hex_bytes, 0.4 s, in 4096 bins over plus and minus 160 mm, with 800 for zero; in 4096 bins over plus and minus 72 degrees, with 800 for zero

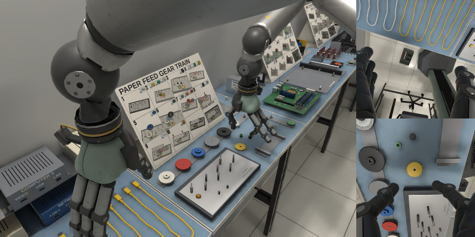R 200 539 736, 0 100 0, 77 0 -64, 54, tips 0 -37 145, 23 101 130, 0 35 146, -23 101 130. L -114 350 286, 0 100 0, 49 0 87, 126, tips 0 76 145, 23 -74 147, 0 -74 147, -23 -74 147. Base. Camera 1426, -3 55 84, 100 5 0

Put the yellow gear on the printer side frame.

8097F89167F78037E1927800800800800800800800800800800800800800800800800800800000800800800800800800800800800800800800800800800
